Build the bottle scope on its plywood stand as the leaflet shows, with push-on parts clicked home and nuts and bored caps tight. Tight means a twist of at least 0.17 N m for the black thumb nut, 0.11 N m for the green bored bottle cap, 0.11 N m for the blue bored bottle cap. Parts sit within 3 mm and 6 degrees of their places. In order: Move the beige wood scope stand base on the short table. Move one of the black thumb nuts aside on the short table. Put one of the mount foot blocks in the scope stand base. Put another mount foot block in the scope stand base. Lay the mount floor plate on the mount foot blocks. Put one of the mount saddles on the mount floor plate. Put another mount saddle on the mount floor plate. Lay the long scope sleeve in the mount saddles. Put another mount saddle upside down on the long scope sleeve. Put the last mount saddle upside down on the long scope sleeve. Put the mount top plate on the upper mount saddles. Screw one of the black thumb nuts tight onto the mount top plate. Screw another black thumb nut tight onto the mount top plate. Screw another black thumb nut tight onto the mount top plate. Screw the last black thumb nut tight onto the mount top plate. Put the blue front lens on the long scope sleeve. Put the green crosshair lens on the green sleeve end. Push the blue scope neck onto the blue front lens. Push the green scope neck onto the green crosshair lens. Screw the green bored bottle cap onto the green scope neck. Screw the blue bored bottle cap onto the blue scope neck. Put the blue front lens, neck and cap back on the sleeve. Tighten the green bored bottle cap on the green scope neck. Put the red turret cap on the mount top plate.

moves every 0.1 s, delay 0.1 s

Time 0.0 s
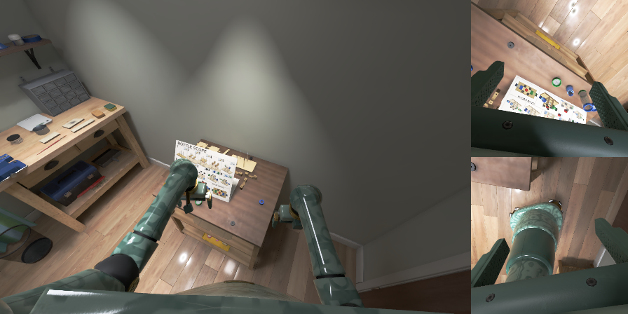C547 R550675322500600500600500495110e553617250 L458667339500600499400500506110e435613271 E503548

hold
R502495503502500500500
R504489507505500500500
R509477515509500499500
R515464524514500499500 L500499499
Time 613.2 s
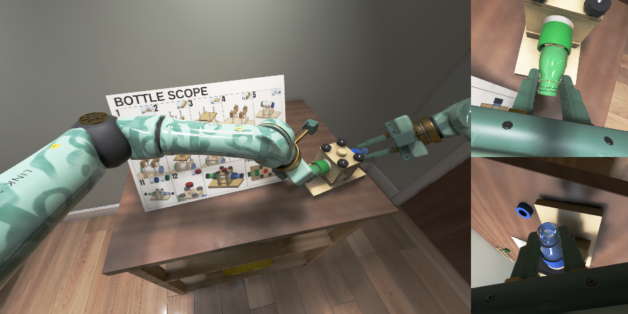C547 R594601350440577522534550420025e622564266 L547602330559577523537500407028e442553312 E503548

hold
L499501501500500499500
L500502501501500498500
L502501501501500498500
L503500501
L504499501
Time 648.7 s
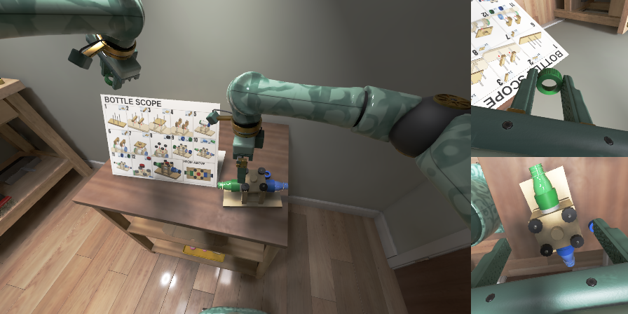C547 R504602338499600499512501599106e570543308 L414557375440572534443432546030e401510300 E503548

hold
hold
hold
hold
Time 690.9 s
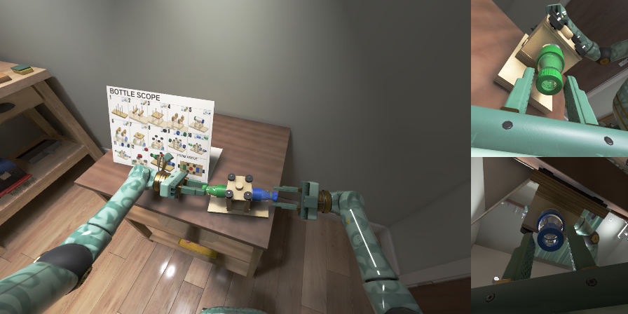C547 R527629329402507517492569428039e577614248 L475629334598509483491443418039e412605274 E503548

hold
hold
hold
R500499499500500500497 L500500500501500500497
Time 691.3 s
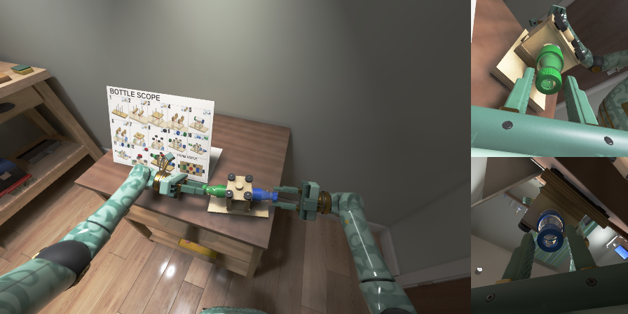C547 R527629329402506518493576436039e574615248 L474629334598508482492435425039e411604275 E503548

R500499499500500500496 L500500500500500500496
hold
R500500500500500500497 L501499499500500500497
hold
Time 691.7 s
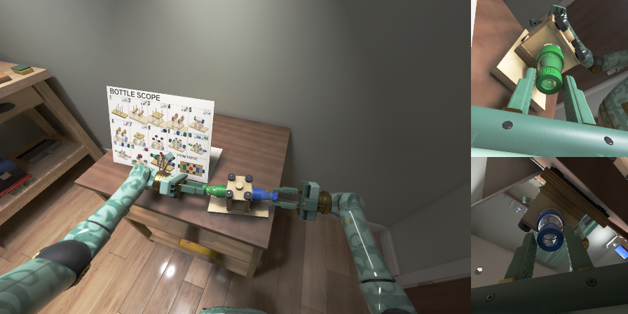C547 R528629329402506518493577436032e575615248 L474629334598508482492435425032e411604275 E503548

R499499500500500500497 L500500500500500500497
hold
hold
R500500499495500500500 L500499499505500499500
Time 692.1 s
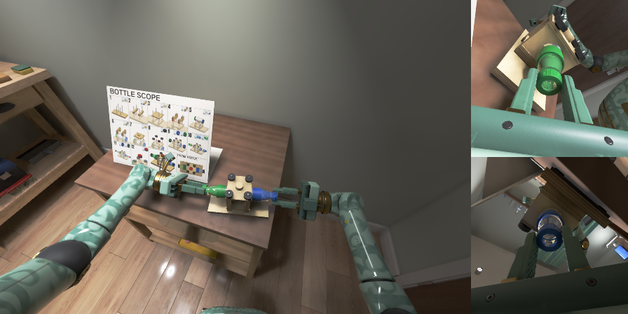C547 R527629329402506518493577436031e575615248 L474629334598508482492435425031e411604275 E503548

R499500499488500501500 L501499499512500499500
R499500499481500502496 L501500500517500498496
R499500499477500503509 L501500500520500498509e506507493
R499501499475500503500 L501500500522499498500
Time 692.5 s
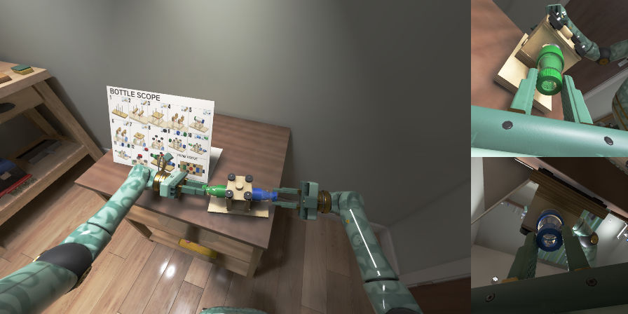C547 R527629328402508516492561421031e577614248 L474629334598509484490451414030e412604274 E503548

R500501499473500503500e509496505 L501500499524499497500
R500500499472500503500 L501500499525500497500
R500500499472499503500 L500500500526500498509
R500500499471499503500 L500500500526500497500
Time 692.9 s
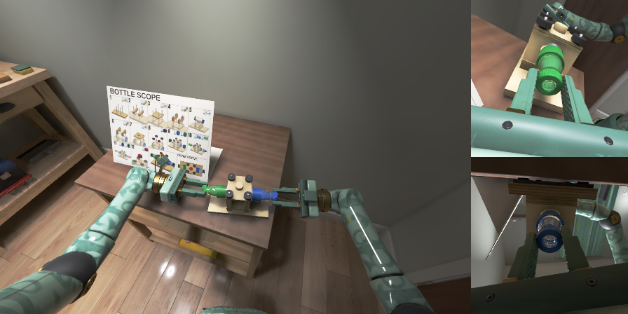C547 R527629328401509513490524403030e581613250 L475629334599510488490485402031e414607271 E503548

R500500499470500502500 L500500500526500497500
R500500499471500502500e508495505 L500500499526500498500
R500499499472500503500 L501500499526500498500
R500499499473500503500 L501500500524500497500e512506495
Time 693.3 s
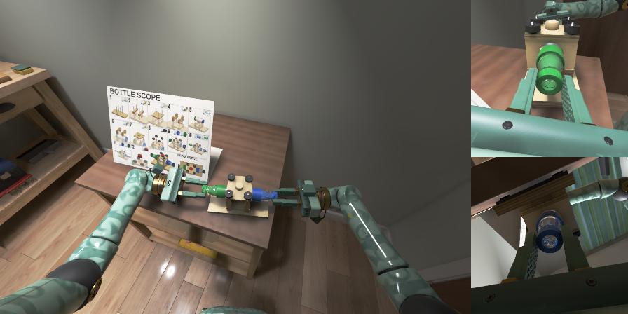C547 R527629328401509507491474404031e587610253 L475629334599510493490530405031e418610267 E503548

R500499499474500503500 L501499500522500497500
R500499499476500502500 L501499500521500498500
R500499499479500502500 L500499500519500498500
R500500499485500502514 L500500499514500499515
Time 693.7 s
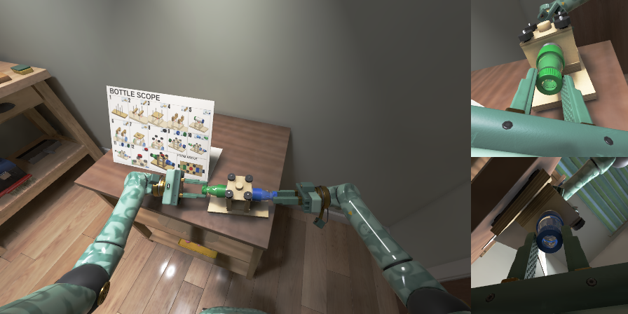C547 R527629328400508504492443418031e590608255 L475629334600508495492556418031e421611266 E503548

R500499500493500501509 L500500499507500499508
hold
hold
R500500499508500499500 L500499500492500501500
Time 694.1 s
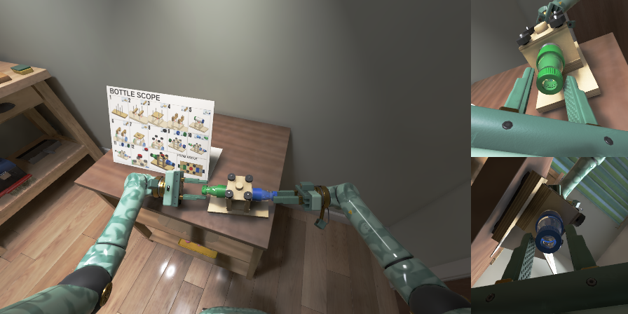C547 R527629328400507503493435424040e591607256 L475629334600507496493564424039e422612265 E503548

R500500500522500498500 L500499500480500503500
R500500500534500497500 L500499500470500503500e491495506
R500500500541500496500e486509490 L499499500464500503500
R501500500544500495500 L499500499461500504500
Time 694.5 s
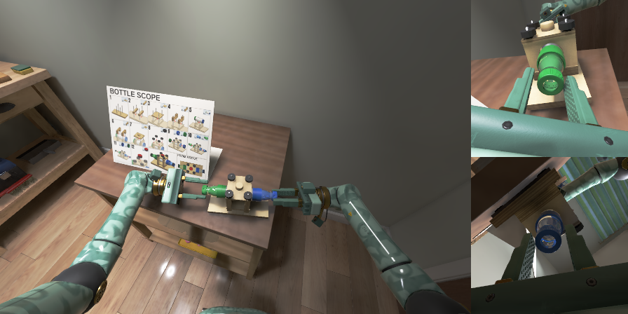C547 R527629328401509507491476403040e587610253 L475629334599509492490528404039e418610268 E503548

R500499501546500495500 L499500499459500505500
R499499501547500495500e481509491 L500499500459500505500
R500499501546500495500 L500499500459500504500
R500499500542500496500 L499499500463500504500e495493510
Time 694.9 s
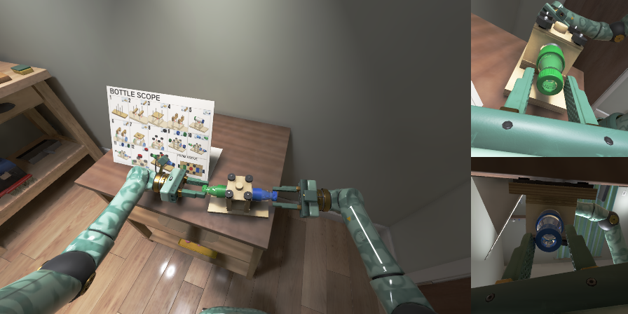C547 R527629328401509514491537408040e582613250 L475629334599510487490473404039e414607271 E503548

R500499500537500497500 L499499500467500504500
R500499500527500497500 L500499499476500502500
R500500500513500498500 L500500500489500501500
hold
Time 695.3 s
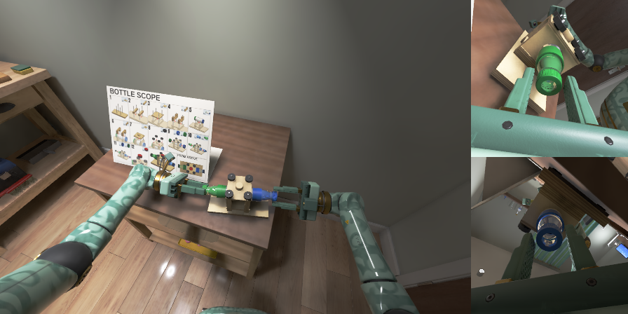C547 R527629328402506518493576436040e575615247 L474629334598508482492435424039e412604275 E503548

hold
R500499499
L500499499
hold
hold
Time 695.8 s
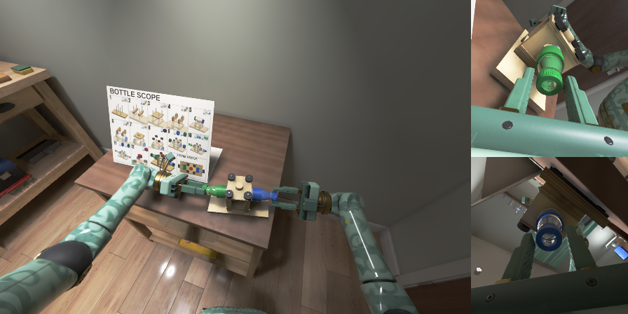C547 R527629328402506518493577436040e575615247 L475629334598508482492435425039e412604275 E503548

R500500500500500500497 L500500500500500500497
R500499500500500500509 L500500500500500500496
R500499500500500500497
L500499499500500500497
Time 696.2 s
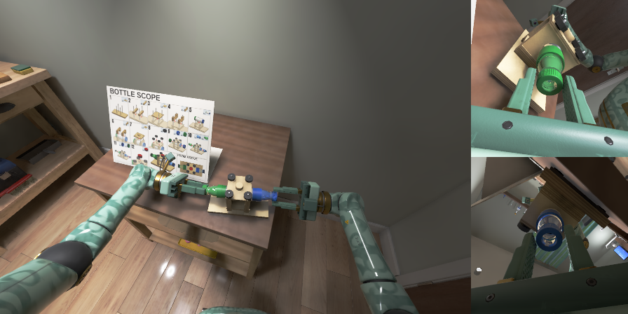C547 R527629328402506518493577436039e575615247 L475629334598508482492435425035e412604275 E503548

hold
R500500499500500500497 L500500500500500500497
hold
hold
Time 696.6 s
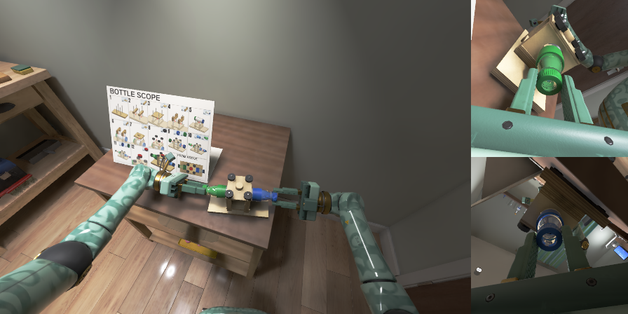C547 R527629328402506518493577436031e575615247 L475629334598508482492435425031e412604275 E503548

R499500500495500501500e498501501 L500499499504500500500
R499500500487500502500 L501499499511499499500
R499499500481500502500 L501500500517499498496
R499499499478500502500 L501500499521500498509
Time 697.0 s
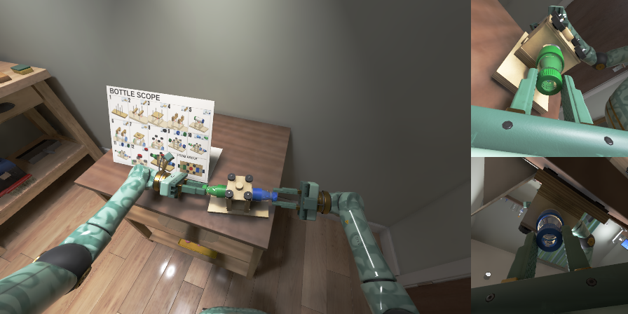C547 R527629328402507517492565424031e577614248 L475628334598509484491447416030e412605273 E503548

R500500499475500502500 L501499499523500498500
R500500499473500503500e510496504 L501499499524500497500
R500500499472500503500 L501500500525500497500
R500499499471500503500 L500500499525500497500
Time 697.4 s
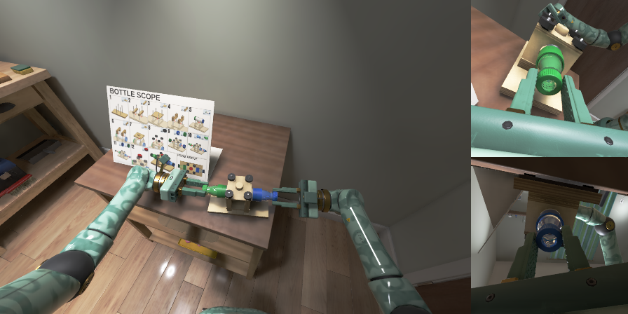C547 R527629328401509513490529405031e581613250 L475629334599510488490481402031e414607270 E503548

R500500499471500503500 L500499499526500498500e509506493
R500500499470500503500 L501500499527500498500
R500499499471499503500 L501500499526500497500
R500500499472500503500e507495507 L501500499525501497500
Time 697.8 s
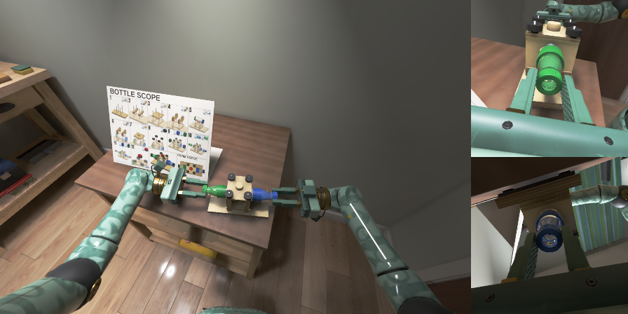C547 R527629328401509508490484402031e587610253 L475629334599510492490521403031e417610267 E503548

R500500499473500503497 L500500499524501498500
R500499499474500502509 L500499500523500498500
R500499499476500502500 L500500500521500498500
R500499499479500502500 L501499499519500497500e510505497
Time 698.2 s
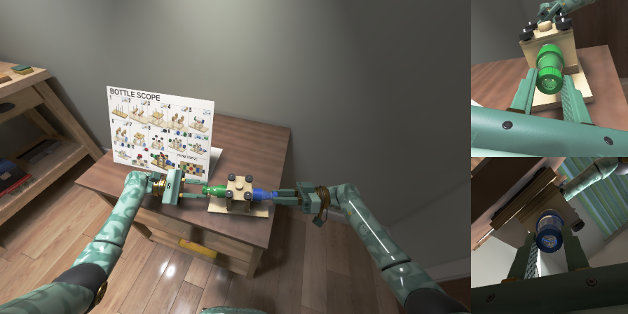C547 R527629328401509505491451413031e589608255 L475629334599509494491550414030e420611266 E503548

R500499499485500502515 L501499499513500498515
R500499499493499501508 L500499499506500499508
R500499500499500500497 L500500500501500500497
R500500500 L500500500
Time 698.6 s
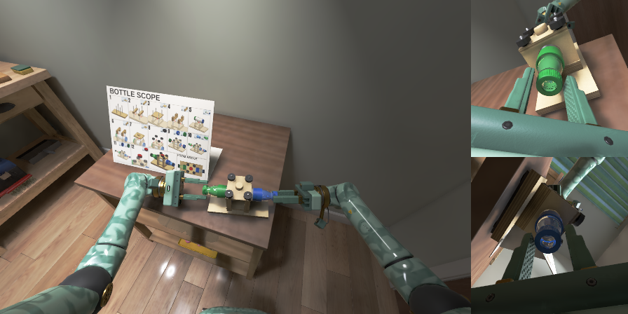C547 R527628328400507503493435424042e591607256 L475629334600507496492563423042e423612265 E503548

R500500499508500499497 L500499500493500501497
R500500500522500498500 L499500499481500502500
R500500500533500497500e489508492 L499500500471500503500
R500500500540500496500 L499499500464500504500
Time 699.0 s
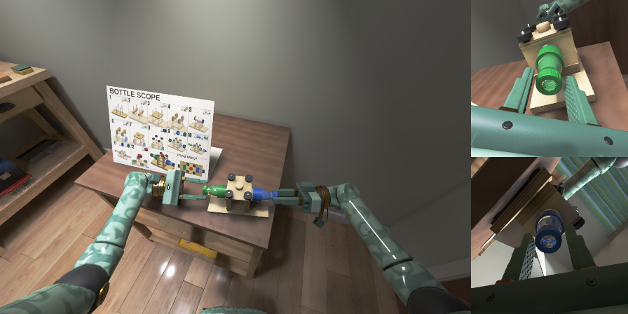C547 R527629328401509506491461409039e588609254 L475629334599509494490541409039e419611266 E503548

R500500500544500495500 L499499500461500504500e488493509
R500500500547500495500 L499499500459500504500
R500499500547500495500e481509491 L499499500459500505500
R500499501546500495500 L499500499459500505500
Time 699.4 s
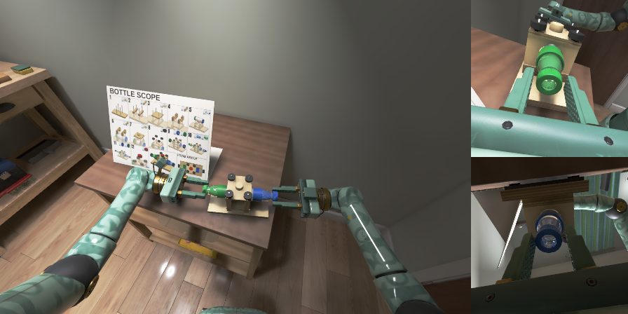C547 R527629328401509513490529405039e581613249 L475629334599510487489481402039e414607271 E503548

R500499501542500496500 L500499499463499504500
R500499500538500496500 L500500500467500503500
R500500499527500497500e486504497 L500499500476500502500
R500500500512500499500 L500499500489500501500
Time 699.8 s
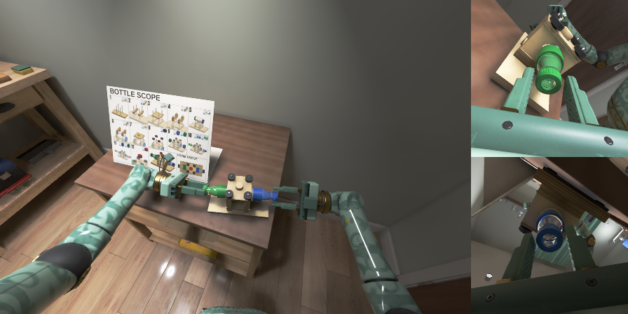C547 R527629328402507518493573432039e576615248 L475629334598508483491439421039e411604274 E503548

hold
hold
hold
R499499499500500500497 L500500499500500500497
R499499499500500500496 L500500499500500500496
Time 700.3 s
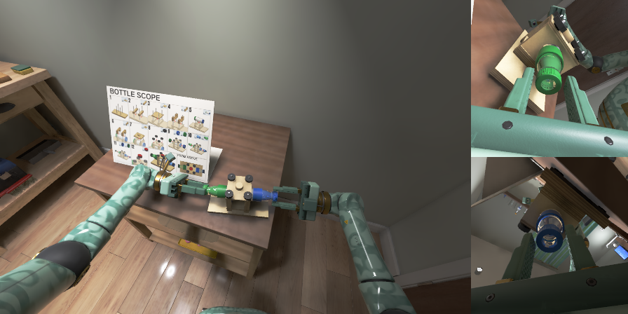C547 R527629329402506518493577436039e574615247 L475629334598508483492435425039e411604275 E503548

hold
R500500500500500500497 L500499500500500500497
hold
R500499500500500500497 L500500500501500500497
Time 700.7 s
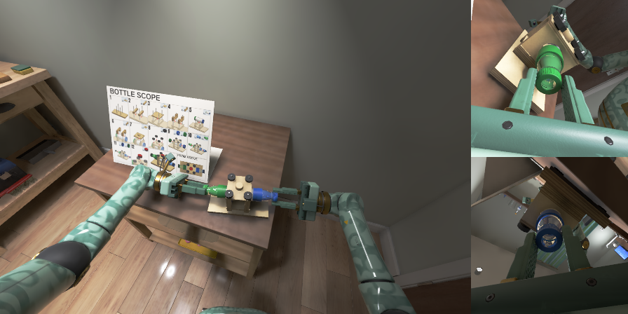C547 R527629328402506518493577436032e574615247 L475629334598507483492435425032e411604275 E503548

hold
hold
R500500499495500500500 L500499499504500500500
R499500499488500501500 L501499499511500499500e504504495
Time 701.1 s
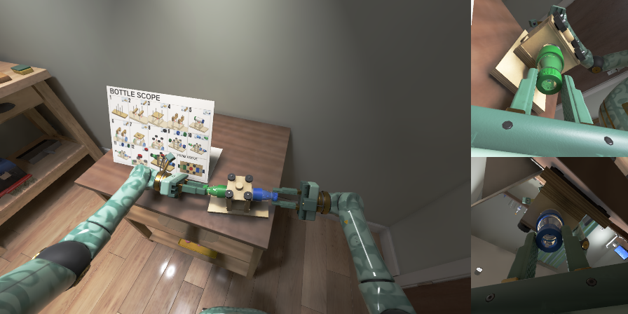C547 R527629328402506518493576435030e575615247 L475629334598508483491436424031e411604275 E503548

R499500500481500502496 L501499500517500498500
R500500500477500503509 L501500500520500498496
R500500499475500503500 L500500500522500498509
R500500499473500503500 L500500500524500497500
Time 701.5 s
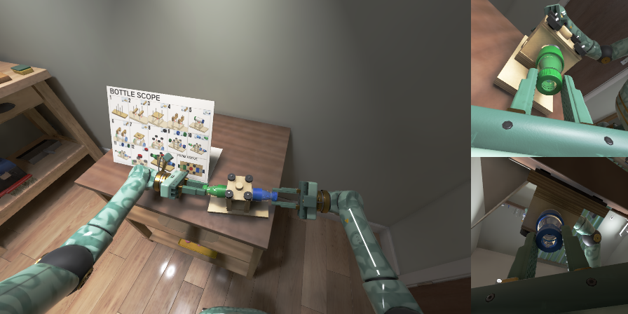C547 R527629328402508515491553416030e579614249 L475629334598509485490458410030e413606272 E503548

R500500499472500503500e509496505 L500500500525500497500
R500500499471500503500 L500500500526500498500
R500500499471500503500 L500500499526500498500
R500500499471500503500 L500500499526500497500e510508492
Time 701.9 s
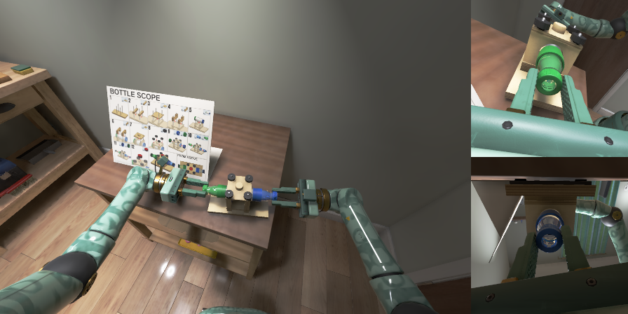C547 R527629328401509511490512401031e584612251 L475629334599511489489496401030e415608269 E503548

R500500499471499502500 L500500500525500497500
R500500499472499502500 L500500500525500497500
R500499499473500503500 L500499499524500497500
R500499499474500503500 L501499499523500497500
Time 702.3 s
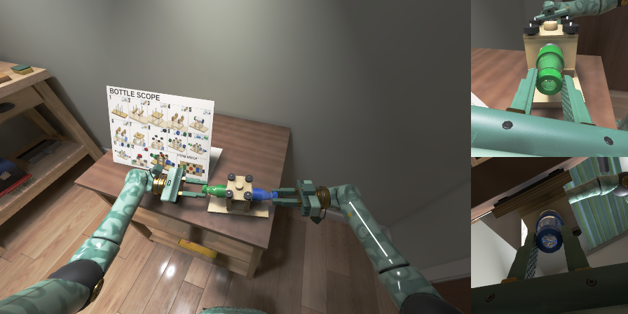C547 R527629328401510507491474404031e587609254 L475629334599510492490530405030e418610267 E503548

R499499499477500503500e503497505 L501500500521500498500
R499500499479500502500 L501500500519500498500
R499499499485500501514 L500499499514500499515
R499499500493500500508 L500499499506500499509
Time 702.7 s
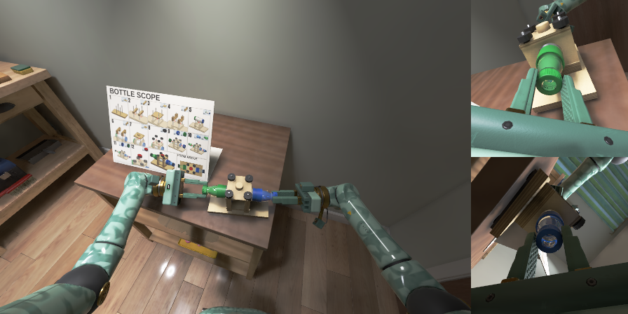C547 R527629328400508503493438422031e590607256 L475629334600508496492561422030e422612265 E503548

hold
L500500500
R501500499508500500500 L500500500493500501500e501499501
R501500500522500498500 L500499500481500502500
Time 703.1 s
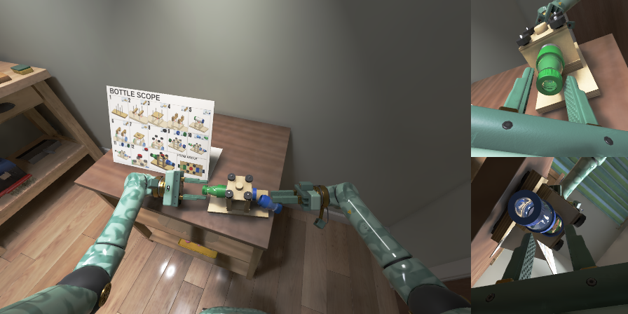C547 R526629328400508503492437423039e590607256 L475629334600507496492562422039e422612265 E503548

R501499500534500497500 L500499500470500503500
R501499500541500496500e488509490 L500500500464500504500
R501500500544500495500 L500500500461500505500
R501500501546500495500 L499499499459500505500
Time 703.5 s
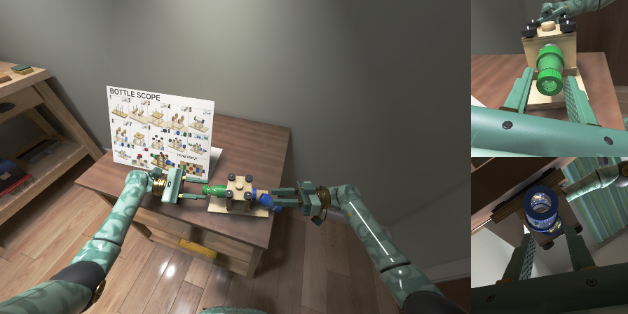C547 R527629328401509508490485402039e586611252 L475629334599510491490520403039e416609268 E503548

R500499501547500495500e481509490 L499499499459500504500e490492510
R500499500545500495500 L499500500460500504500
R500499500542500496500 L500499500463500504500
R500499500537500497500 L500499500467500504500
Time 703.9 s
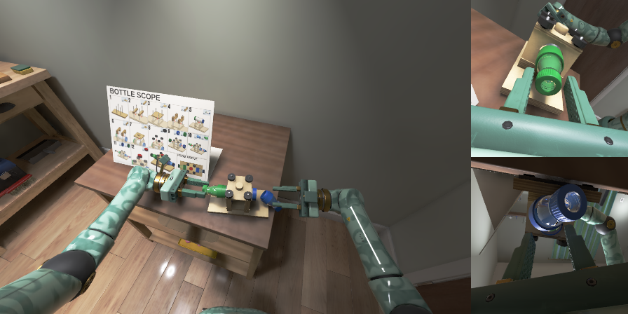C547 R527629328402509515491552415039e578614248 L475629334598509485490459409039e412605273 E503548

R500500500527500497500e485504497 L500500500476500503500
R500500500513500498500 L500499500489500501500
hold
hold
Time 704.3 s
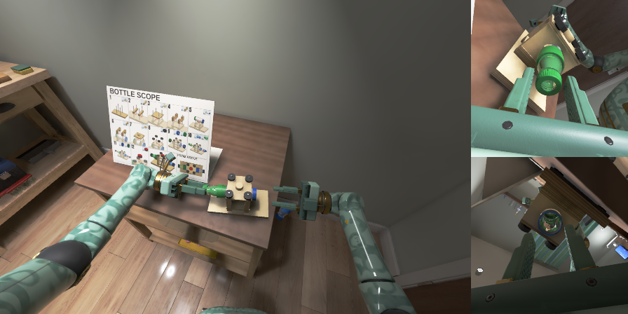C547 R527629328402506518493577436039e574615247 L475629334598508482492435425039e411604275 E503548

L500500499
hold
hold
hold
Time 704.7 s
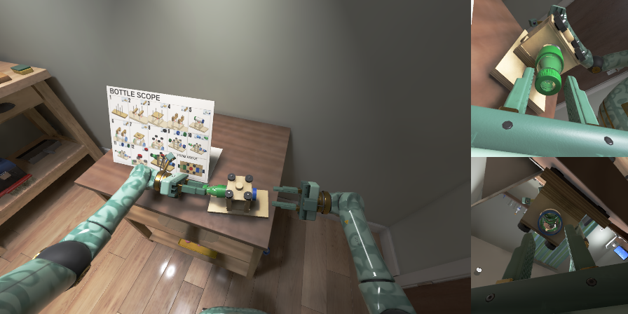C547 R527629328402506518494577436039e574615248 L475629334598508482491435424039e411604275 E503548

hold
hold
hold
hold
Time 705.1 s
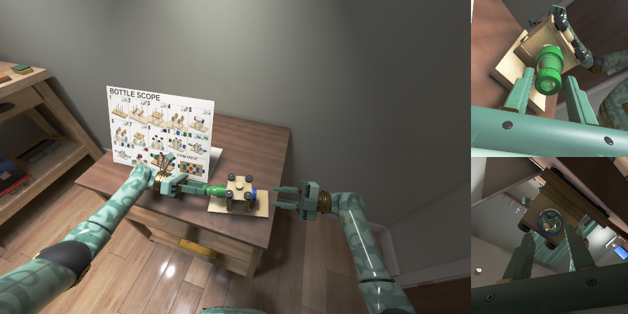C547 R527629329402506518494577436039e574615248 L475629334598508482491435424039e411604275 E503548

hold
hold
hold
hold
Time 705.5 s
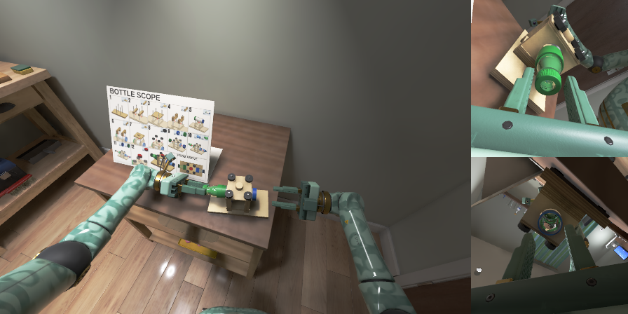C547 R527629329402506518494577436039e574615248 L475629334598508482491435424039e411604275 E503548

hold
E499500
E486505
E458516
